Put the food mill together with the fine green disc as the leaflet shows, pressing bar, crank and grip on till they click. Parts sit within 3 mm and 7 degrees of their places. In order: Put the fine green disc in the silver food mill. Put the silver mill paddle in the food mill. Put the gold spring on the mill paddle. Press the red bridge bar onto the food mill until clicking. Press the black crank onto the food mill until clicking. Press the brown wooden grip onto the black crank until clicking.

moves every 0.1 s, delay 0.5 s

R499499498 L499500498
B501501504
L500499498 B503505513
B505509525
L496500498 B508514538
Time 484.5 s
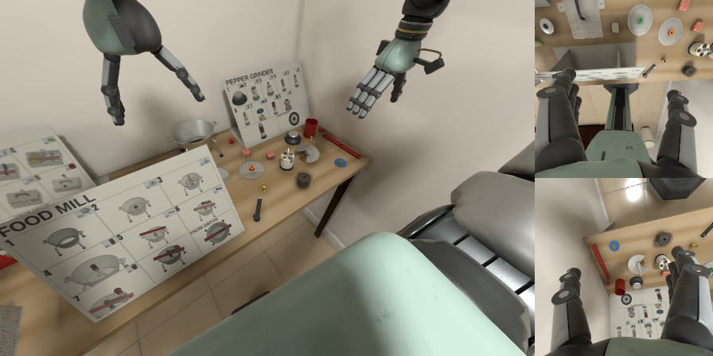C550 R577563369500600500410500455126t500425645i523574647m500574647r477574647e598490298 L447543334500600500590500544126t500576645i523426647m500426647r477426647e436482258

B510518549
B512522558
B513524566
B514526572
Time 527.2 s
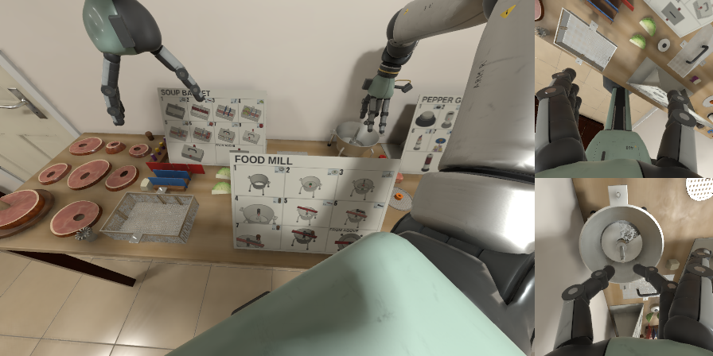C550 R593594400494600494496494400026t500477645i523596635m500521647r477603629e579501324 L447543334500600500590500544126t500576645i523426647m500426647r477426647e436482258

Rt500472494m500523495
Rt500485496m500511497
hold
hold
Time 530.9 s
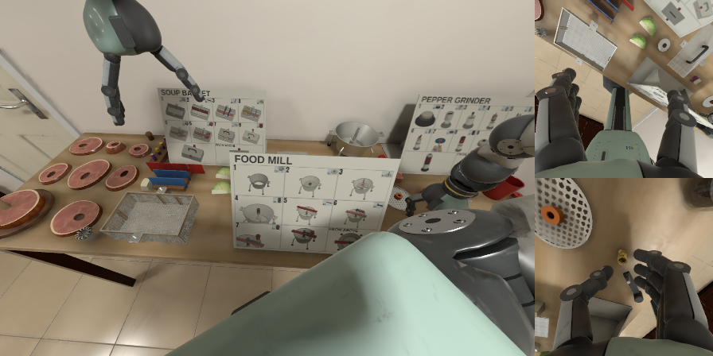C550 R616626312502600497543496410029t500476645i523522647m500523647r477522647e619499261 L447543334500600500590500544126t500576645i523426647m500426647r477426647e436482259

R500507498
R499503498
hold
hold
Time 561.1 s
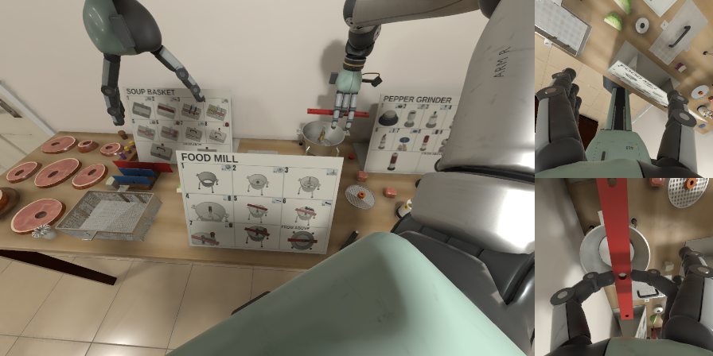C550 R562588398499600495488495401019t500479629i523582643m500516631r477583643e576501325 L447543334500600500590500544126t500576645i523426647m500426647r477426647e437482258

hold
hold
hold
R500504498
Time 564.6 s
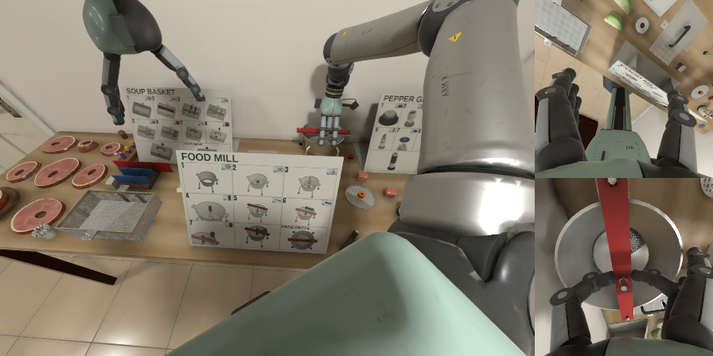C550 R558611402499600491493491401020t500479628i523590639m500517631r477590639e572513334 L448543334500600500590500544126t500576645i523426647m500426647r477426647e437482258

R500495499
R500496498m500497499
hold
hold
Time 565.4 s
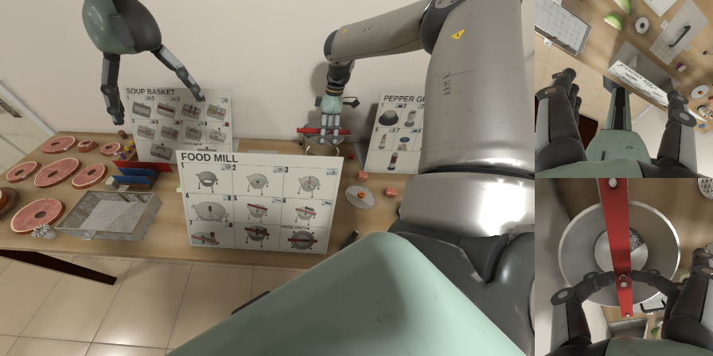C550 R558609402499600491493491401017t500480628i523594636m500515630r477594636e572512334 L448543334500600500590500544126t500576645i523426647m500426647r477426647e437481258

Rt500501500m500495500
Rt500502499i500501500m500499499
Ri500499501m500498499r500498502
Ri500496503
Ri500494505r500497503
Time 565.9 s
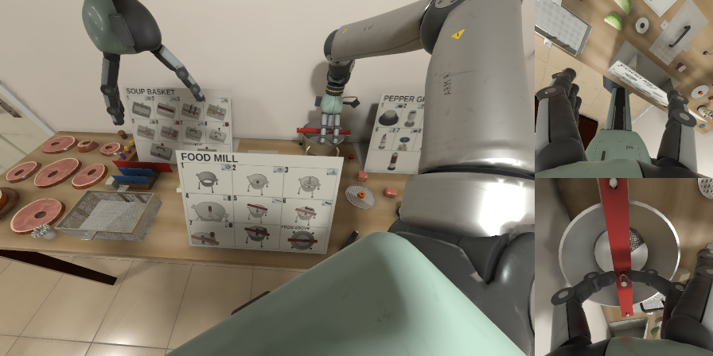C550 R558609402499600491493491401014t500481629i523600631m500513631r477599631e572512334 L448543333500600500590500544126t500576645i523426647m500426647r477426647e437481258

Rr500496504
Rr500495504
Ri500497502r500497502
Rr500499500
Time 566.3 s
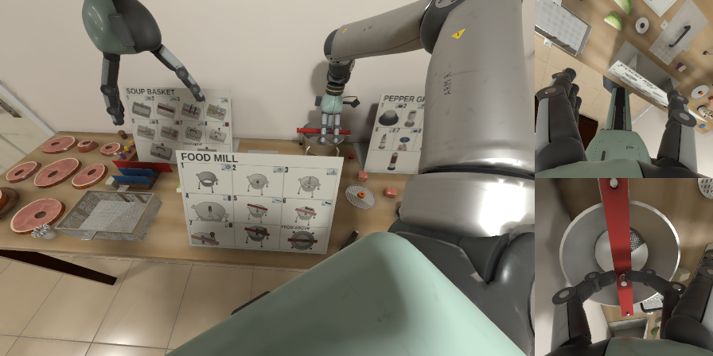C550 R558609402499600491493491401012t500481630i523602630m500511631r477601630e572512334 L448543333500600500590500544126t500576645i523426647m500426647r477426647e437481258

Rr500499500
Rr500499501
hold
hold
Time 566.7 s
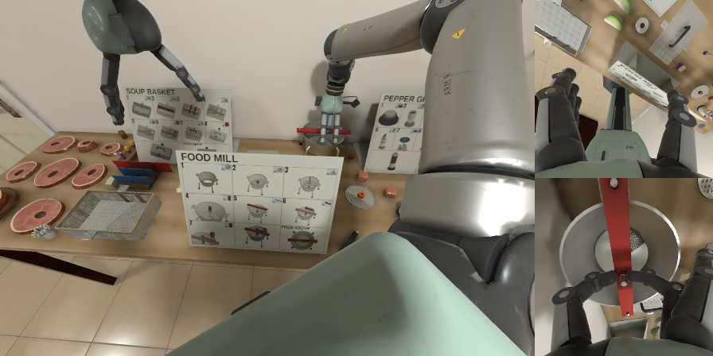C550 R558609402499600491493491401012t500481629i523597634m500511631r477596634e572512334 L448543333500600500590500544126t500576645i523426647m500426647r477426647e437481258

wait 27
R500497498t500501499m500499499
R500495498t500501500m500499500
R499491498t500499500m500501500e499501502
R499486498
R499481498t500498500m500502500
R499476498t500496500i500503498m500507500r500503497
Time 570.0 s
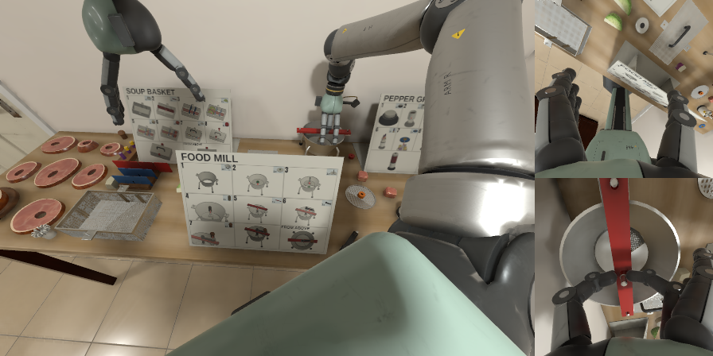C550 R558609402499600491493491401012t500481629i523595635m500511631r477595635e572512334 L448543333500600500590500544126t500576645i523426647m500426647r477426647e437481258

R499475499t500493500i500505496m500510500r500505496
R500477498t500491501i500506495m500512500r500506495
R500483498t500493500i500505496r500505496
R500488498t500497500
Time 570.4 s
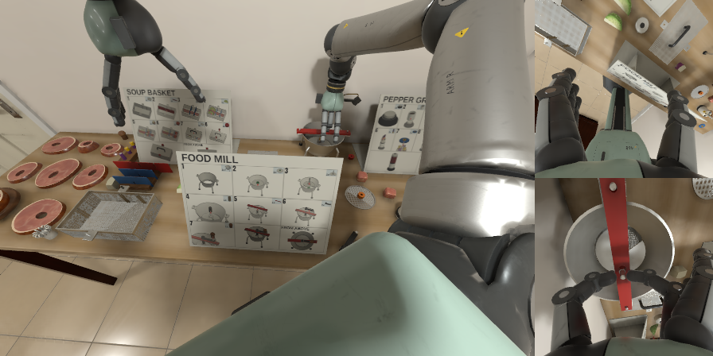C550 R558605402499600491493491401013t500481630i523595635m500511631r477595636e572511333 L448544333500600500590500544126t500576645i523426647m500426647r477426647e436482258

R500494498t500500499r500502498
hold
hold
hold
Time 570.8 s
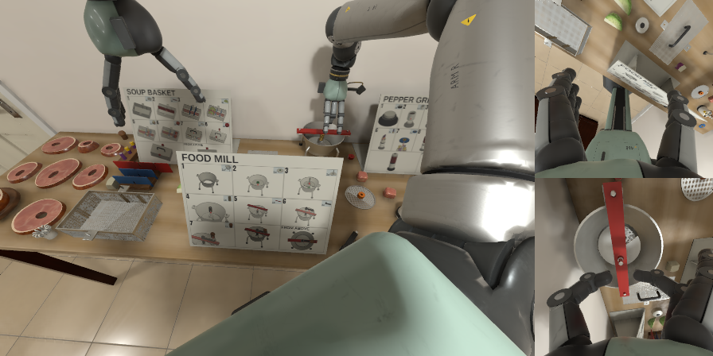C550 R558596402499600491493491401030t500474630i523600631m500522631r477600631e570507331 L448544333500600500590500544126t500576645i523426647m500426647r477426647e436482258

hold
B502506498
B505517496
B509529493
B513540491
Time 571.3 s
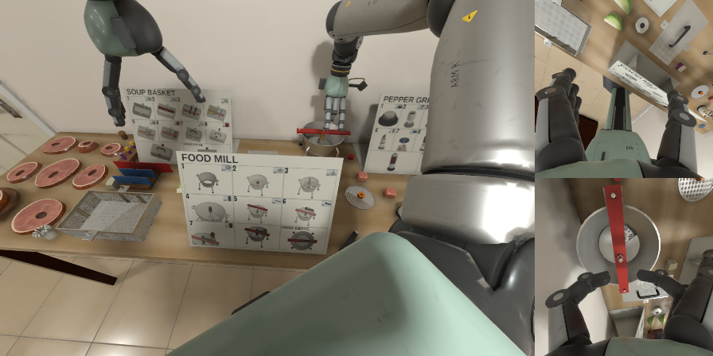C550 R558594402499600491493491401034t500473629i523602629m500525631r477602629e569506331 L448544334500600500590500544126t500576645i523426647m500426647r477426647e436482258

B516549489
B518556487
B519559486
B519561485
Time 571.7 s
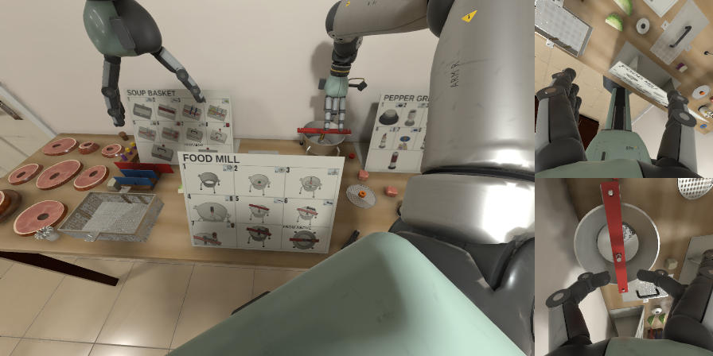C550 R557594401498600491493491401034t500473629i523602629m500525631r477602629e568506331 L447543333499600500590501544126t500576645i523426647m500426647r477426647e435482258

B519560485
B518556486
B517551488
B514544490
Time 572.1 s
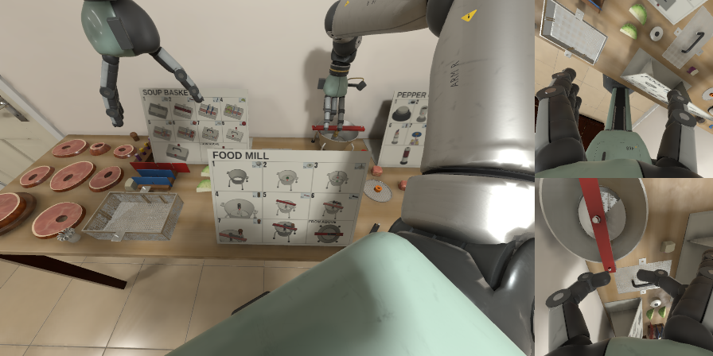C550 R557594402499600491493491401034t500473629i523602629m500525631r477602629e571505332 L447544333500600500590500545126t500576645i523426647m500426647r477426647e439482258

B511534492
B507522495
B503511497
hold
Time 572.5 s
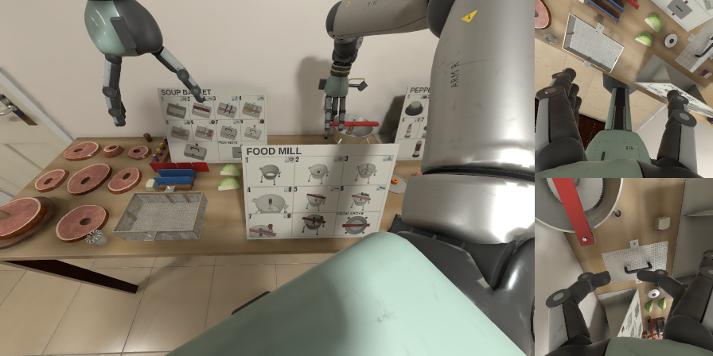C550 R558594402499600491493491401034t500473629i523602629m500525631r477602629e572506332 L448544334500600500590500544126t500576645i523426647m500426647r477426647e439482258

hold
hold
hold
hold
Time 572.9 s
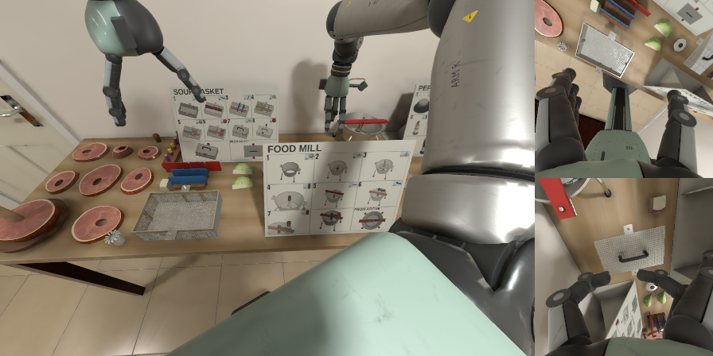C550 R559593402500600491493491401034t500473629i523602629m500525631r477602629e571506331 L448544333500600500590500544126t500576645i523426647m500426647r477426647e438482258

hold
hold
hold
hold
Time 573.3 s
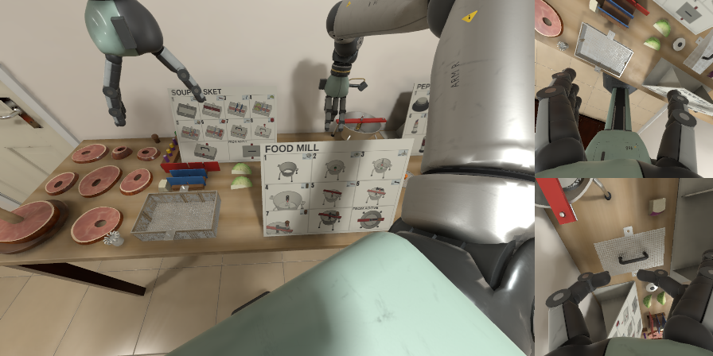C550 R558594402499600491493491401034t500473629i523602629m500525631r477602629e568506331 L448544334500600500590500544126t500576645i523426647m500426647r477426647e436482258

hold
Rt500497505m500504504
Rt500485514m500517513
Rt500467517m500535516
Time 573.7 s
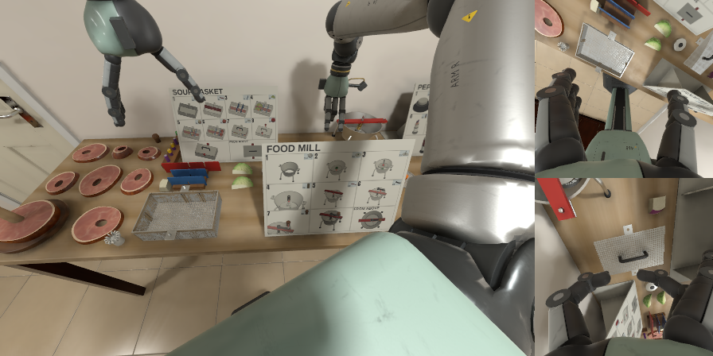C550 R558594402499600491493491401034t500473629i523602629m500525631r477602629e569506331 L448544333500600500590500544126t500576645i523426647m500426647r477426647e436482258

Rt500459511m500537511
Rt500467504m500530503
Rm500517499
Rt500491498
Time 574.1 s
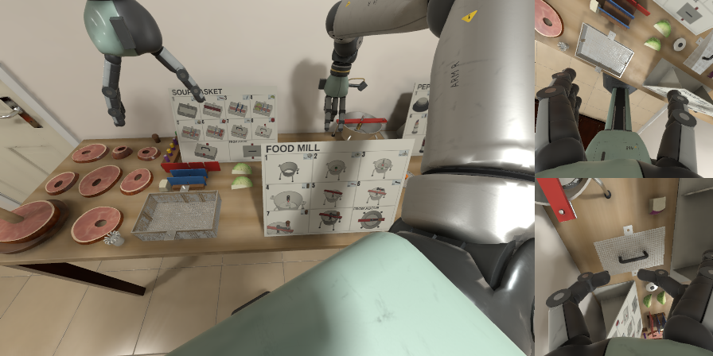C550 R558594402499600491493491401038t500471631i523602629m500527634r477602629e569506331 L448544333500600500590500544126t500576645i523426647m500426647r477426647e436482258

Rt500496499
Rt500500499m500499500
R506499499t500504500m500495500
R515500501t500508500m500492500
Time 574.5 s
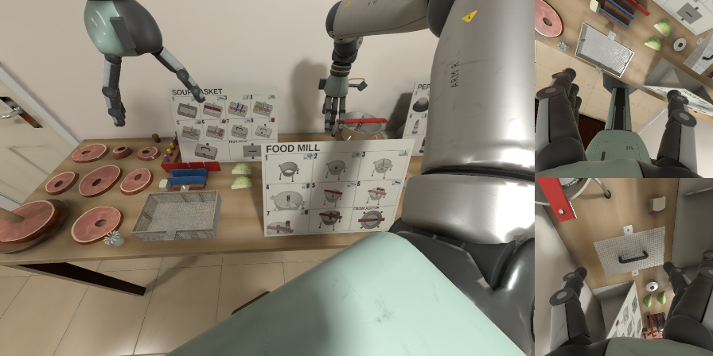C550 R558594402499600491493491401121t500430646i523602629m500569647r477602629e569506331 L448544333500600500590500544126t500576645i523426647m500426647r477426647e436482258

R527501503t500509500m500490500
R539502504501499500500t500510500m500490500
R547503505t500509500m500489500
R551502506501499500500m500489500
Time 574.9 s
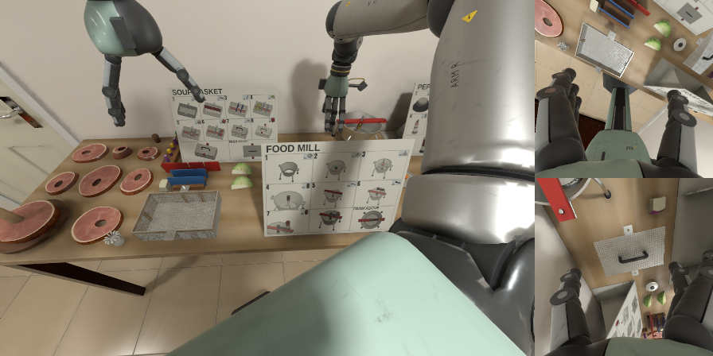C550 R558594402499600491493491401126t500426645i523602629m500573647r477602629e569506331 L448544333500600500590500544126t500576645i523426647m500426647r477426647e436482258

R553502504501499500500t500506499m500489500
R552502500502499500500t500506499m500489500
R548502491502499499500t500507499m500489500
R542502480t500508500m500488500
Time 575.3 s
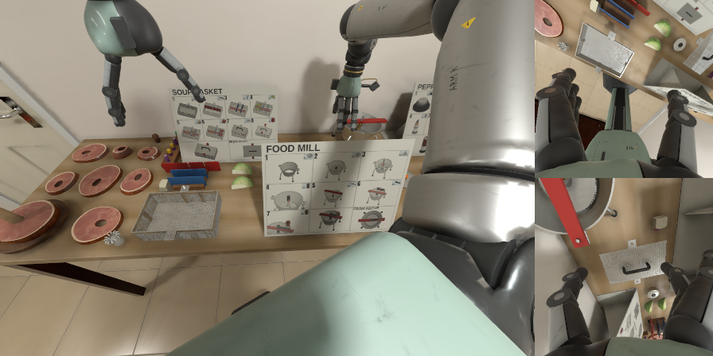C550 R572595404499600492494491401106t500437646i523602629m500561647r477602629e571507331 L448544333500600500590500544126t500576645i523426647m500426647r477426647e436482258

R534502467501499499500t500508500m500488500
R526501456501499500500t500509500m500488500e543489468
R517501449501499500500t500509500m500488500
R509501446t500509500m500495500
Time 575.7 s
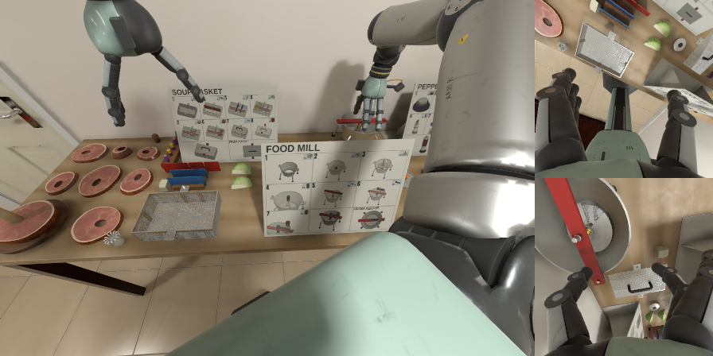C550 R595596405499600493495493400085t500444645i523602629m500547647r477602629e577511331 L447544333500600500590500544126t500576645i523426647m500426647r477426647e436482258

R505500445501499499500t500509500m500495500
R504500446t500510500m500497500
R504500445500499500500t500511500
R505500445500499500500t500508500
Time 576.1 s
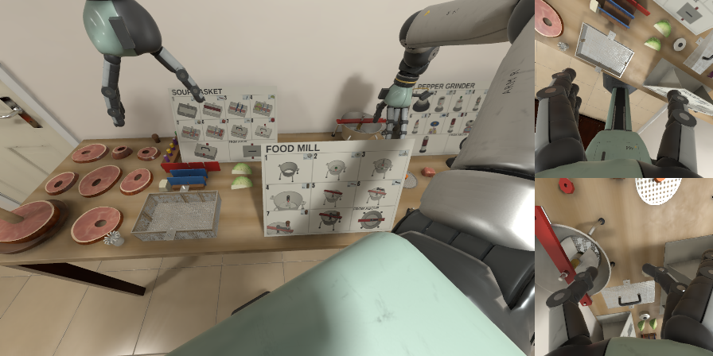C550 R608598391499600495497495400063t500453645i523602629m500533647r477602629e592507321 L447544333500600500590500544126t500576645i523426647m500426647r477426647e436482258

R505500445500499500500t500501499i500498502m500496499r500498502
R505500444500499500500t500501500i500501500m500499500r500501500e510491452
R505501445500499500500t500504500
R505501445500499500500t500503500i500499500m500498500r500500501
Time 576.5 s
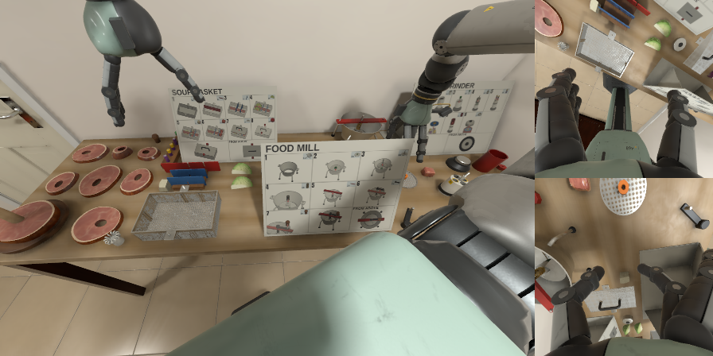C550 R610599368500600497498497400047t500463645i523602629m500527647r477602629e611505300 L447544334500600500590500544126t500576645i523426647m500426647r477426647e436482258

R506506447500499500500t500501500i500500499m500501500r500499500e505500453
R506512449501499500500t500502500i500501499e509510455
R505522455i500504496r500502499
R504531464500499500500t500502500i500504496
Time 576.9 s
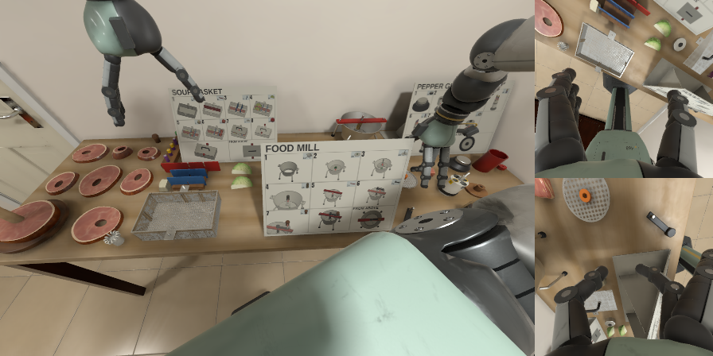C550 R613599345500600498500498400040t500467645i523603629m500525647r477602629e619502278 L447544334500600500590500544126t500576645i523426647m500426647r477426647e436482258

R501537475500499499500r500503497e507514491
R499537485t500501500
R499534493500499500500
R500528497
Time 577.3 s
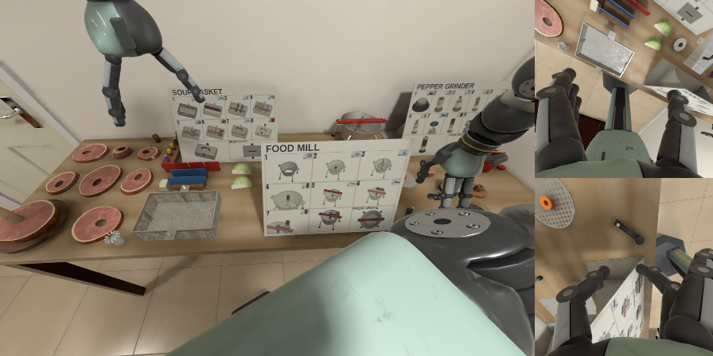C550 R615604323500600500501500400038t500470645i523599632m500526647r477599632e622503256 L447544334500600500590500544126t500576645i523426647m500426647r477426647e436482259

R500519498i500504496
R500512499
R500506499
hold
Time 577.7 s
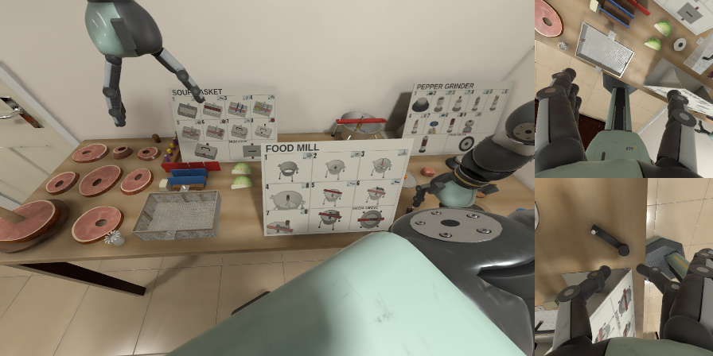C550 R616620314500600500503500400037t500472645i523599633m500526647r477602629e625508250 L447544334500600500590500544126t500576645i523426647m500426647r477426647e436482259

Ri500504496
hold
hold
hold
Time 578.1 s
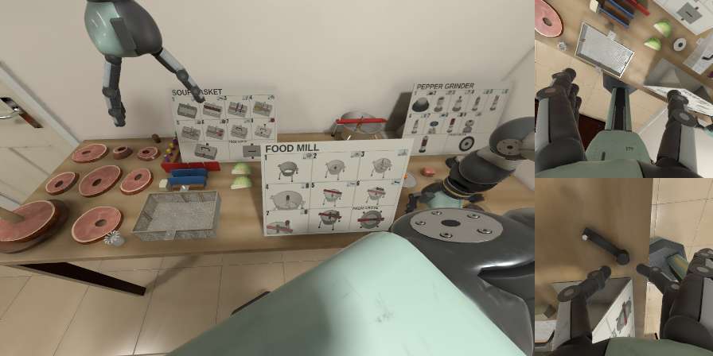C550 R616628314500600500503500400036t500472645i523598633m500526647r477602629e627512254 L447544334500600500590500544126t500576645i523426647m500426647r477426647e436482259

Ri500504496
R499499499
hold
R499499499i500506494
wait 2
R500505499i500504496
R500512499
R500515499501501500500
R501515498
R500512498
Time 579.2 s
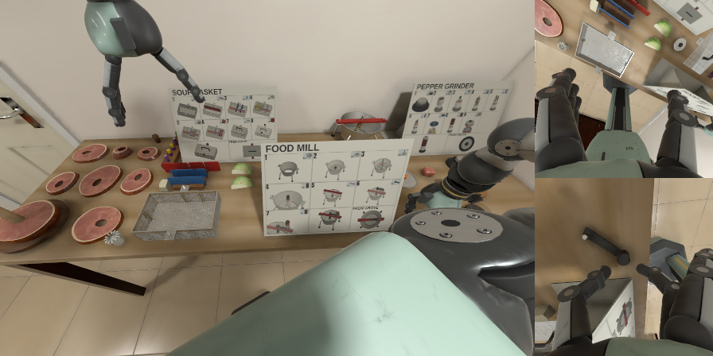C550 R616628314500600500503500400036t500472645i523599632m500526647r477602629e627512254 L447544334500600500590500544126t500576645i523426647m500426647r477426647e436482259

R500507498i500504496
hold
R499500499
hold
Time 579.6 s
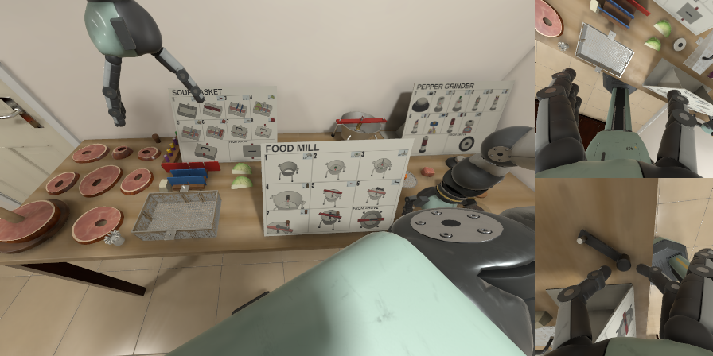C550 R616634314500600500502500400036t500472645i523599633m500526647r477602629e628514256 L447544334500600500590500544126t500576645i523426647m500426647r477426647e436482259

Ri500504496
Rt500502500m500498500
Rt500505500m500495500
Rt500505500m500495500
Rt500505500m500495500
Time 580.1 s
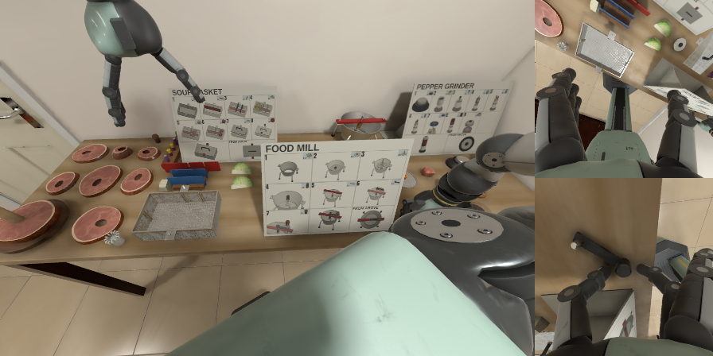C550 R616637314500600500502500400036t500472645i523598633m500526647r477602629e629516258 L447544334500600500590500544126t500576645i523426647m500426647r477426647e436482259

Rt500505500m500495500
Rt500505500m500495500
Rt500505500m500495500
Rt500501500m500498500
Rt500510496i500503497m500483493r500497502
Rt500520491i500501500m500469484r500494505
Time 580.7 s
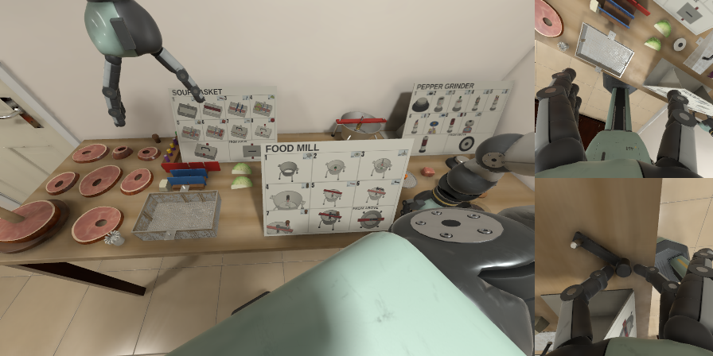C550 R616637314500600500502500400027t500477645i523598633m500521647r477602629e629516258 L447544334500600500590500544126t500576645i523426647m500426647r477426647e436482259

Rt500527486i500497502m500461475r500494505
Ri500495504m500462477r500494505
Rt500526487i500494505m500462477r500494505
R500496499i500493505r500493505
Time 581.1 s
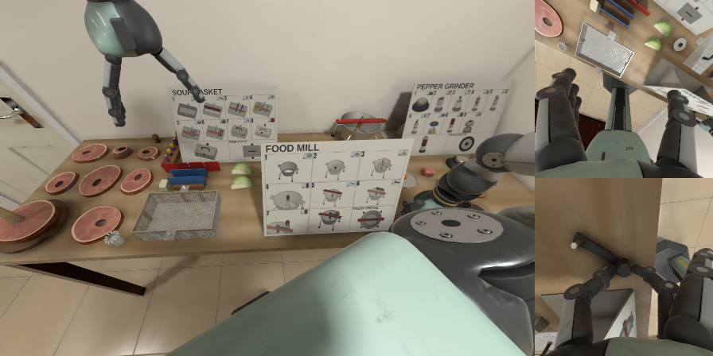C550 R616637314500600500502500400021t500480645i523598633m500518647r477602629e629516258 L447544334500600500590500544126t500576645i523426647m500426647r477426647e436482259

R500492499i500495503r500493504
R499490498i500497502r500493504
R499490498i500496502r500493504e500499496
R500488499i500496503r500493504
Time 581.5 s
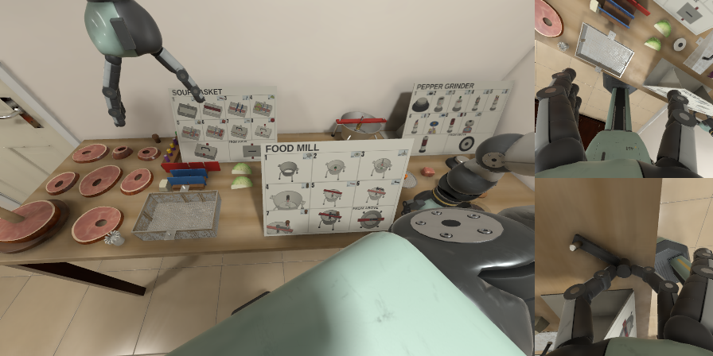C550 R616637314500600500502500400017t500482644i523595635m500516646r477596634e629516258 L447544334500600500590500544126t500576645i523426647m500426647r477426647e436482259

R500485500r500493504
R500483499
R500482499i500502498r500496502
R499485499
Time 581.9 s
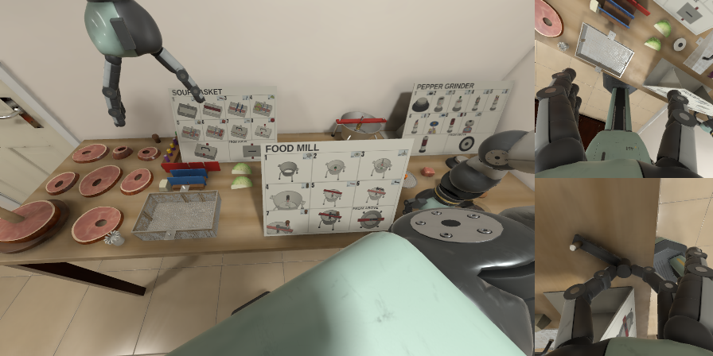C550 R616634314500600500502500400017t500482644i523589640m500516646r477588640e628515257 L447544334500600500590500544126t500576645i523426647m500426647r477426647e436482259

R499489499
hold
R500498498
hold
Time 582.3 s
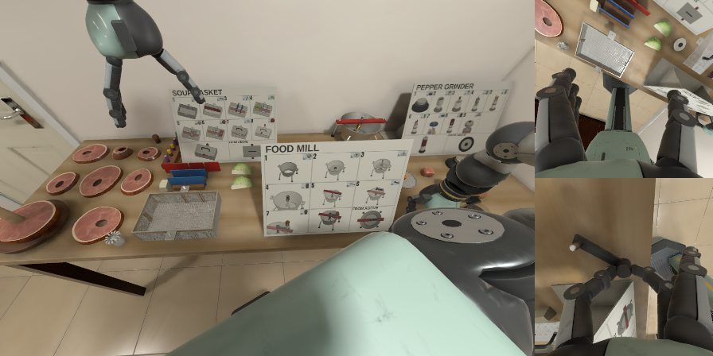C550 R616629314500600500502500400016t500482644i523585642m500516646r477580644e628513254 L447544334500600500590500544126t500576645i523426647m500426647r477426647e435482259

hold
R500491500500501500500
R500483504500503500500
R502479516500506500500
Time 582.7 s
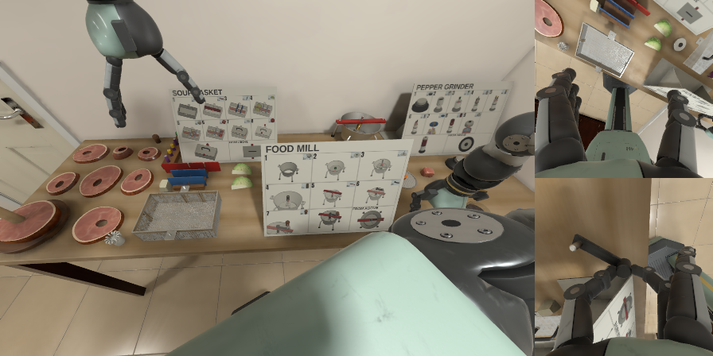C550 R616625314500600500502500400016t500482644i523583643m500516646r477578645e626511252 L447544334500600500590500544126t500576645i523426647m500426647r477426647e435482259

R504479528500508500500
R505482541500509500500
R506486549500510499500e505511541
R506490552500511499500
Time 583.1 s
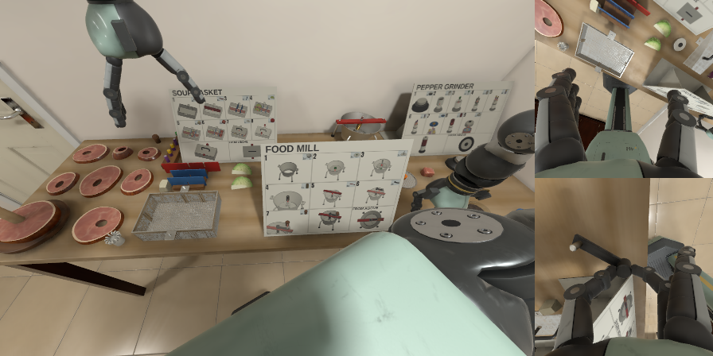C550 R616622315500600500501500400016t500482644i523583644m500516646r477578645e626510252 L447544334500600500590500544126t500576645i523426647m500426647r477426647e435482259

R506492552500512500500
R507492551501513500500e493506547
R507492550501512499500
R506492551501512499500
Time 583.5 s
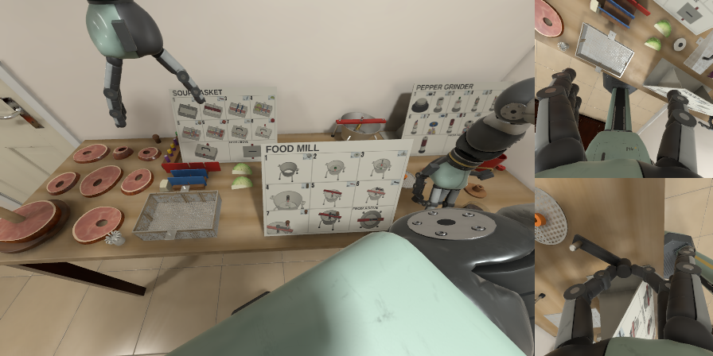C550 R618614329500600500489500401016t500482644i523583644m500516646r477578645e626510259 L447544334500600500590500544126t500576645i523426647m500426647r477426647e435482259

R505493550501512500500
R505495542501511500500
R505495536501509499500
R505494531501508499500e478497534
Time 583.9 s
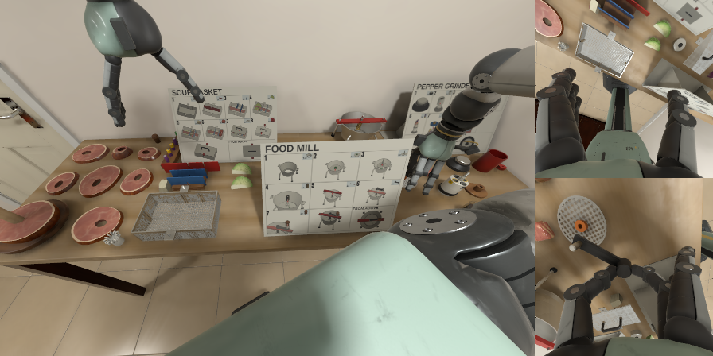C550 R621611351500600500471500404016t500482644i523583644m500516646r477578645e626514278 L447544334500600500590500544126t500576645i523426647m500426647r477426647e435482258

R503493531501508499500e470488535
R500492533501508499500e464487537
R499492535501508500500e461491538
R494491540501509500500
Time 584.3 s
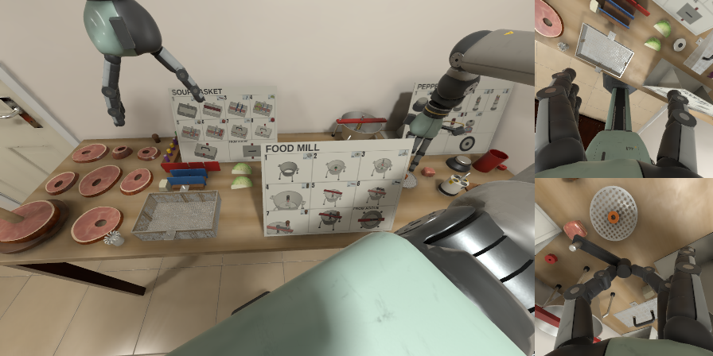C550 R624608372500600500455500411016t500482644i523583644m500516646r477578645e622521297 L447544334500600500590500544126t500576645i523426647m500426647r477426647e436482258

R488488544501511500500
R481486545501512500500
R474485543501511499500e449523538
R470485536501509499500e457520527
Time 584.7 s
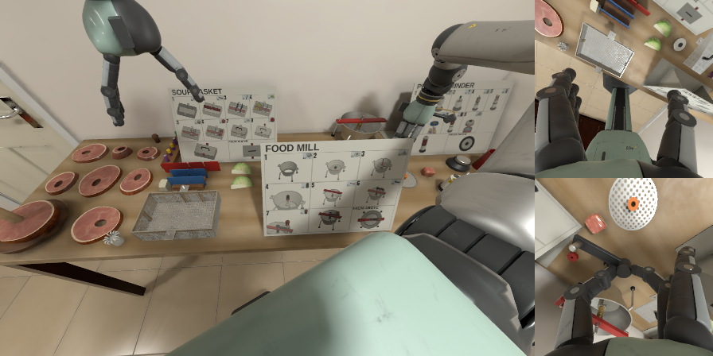C550 R625606387501600500444500417016t500482644i523583644m500516646r477578645e610517312 L447543334500600500590500544126t500576645i523426647m500426647r477426647e436482258

R470485528501508500500e468516518
R474486521501507500500e477513512
R479489516501504500500e484511509
R484493511
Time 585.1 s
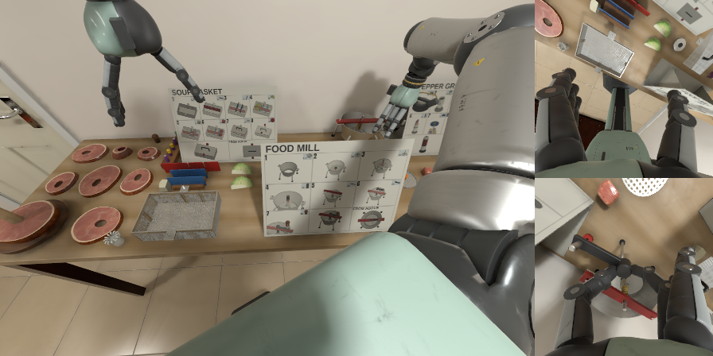C550 R619601406500600500431500427016t500482644i523583644m500516646r477578645e590521330 L447544334500600500590500544126t500576645i523426647m500426647r477426647e435482258

R489495507e494507504
R494497502
hold
hold
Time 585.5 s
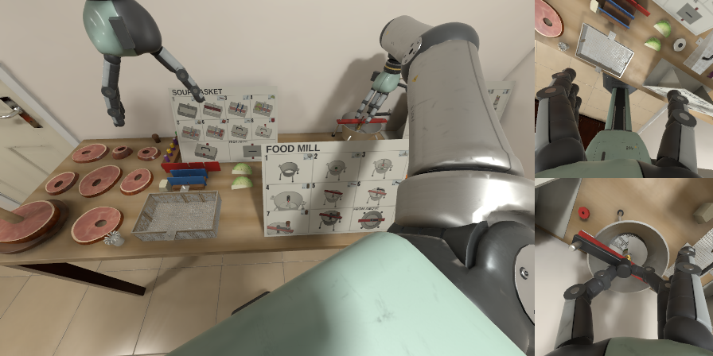C550 R607596419501600500424501435016t500482644i523583644m500516646r477578645e575527339 L447544333500600500590500544126t500576645i523426647m500426647r477426647e436481258

hold
R499498498
hold
R500500497501501500500
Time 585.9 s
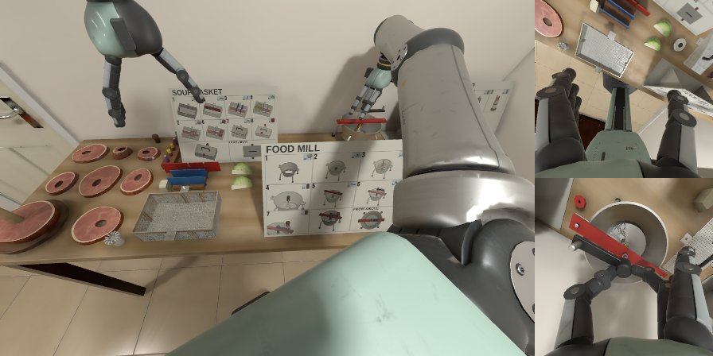C550 R603595422501600500423501436016t500482644i523583644m500516646r477578645e572529340 L447544333500600500590500544126t500576645i523426647m500426647r477426647e435482258

R501504496503502500500
R500506494504502500500e509486492
R499506494503501500500
R499506496502501500500
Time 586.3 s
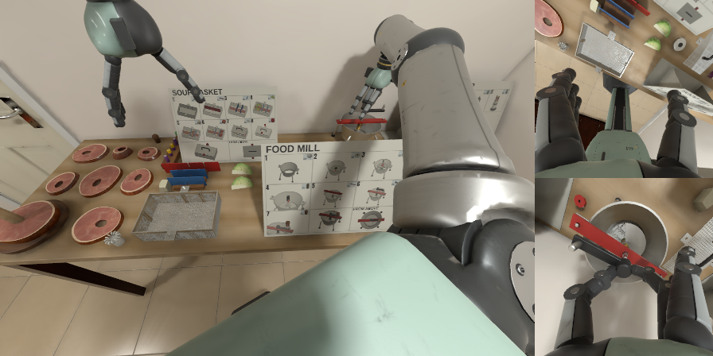C550 R603594422501600501423501436016t500482644i523583644m500516646r477578645e572529340 L447544333500600500590500544126t500576645i523426647m500426647r477426647e435482258

R498506498
R498506498
R499506498
R500506497
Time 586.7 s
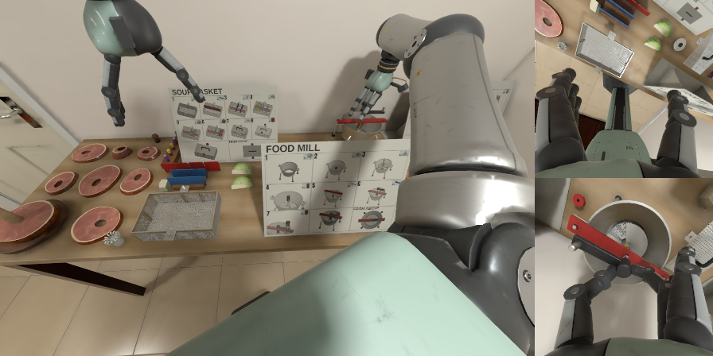C550 R604596421501600504422503437016t500482644i523583644m500516646r477578645e574524338 L447543333500600500590500544126t500576645i523426647m500426647r477426647e436481258

R500504497
R500503497
R499503498
R499503498
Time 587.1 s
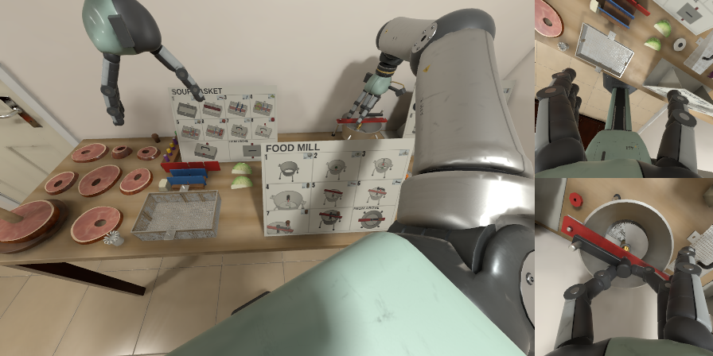C550 R603599421501600505422504438016t500482644i523583644m500516646r477578645e576522337 L447543333500600500590500544126t500576645i523426647m500426647r477426647e436482258

hold
hold
hold
R500501497t500520491m500469484r500499500
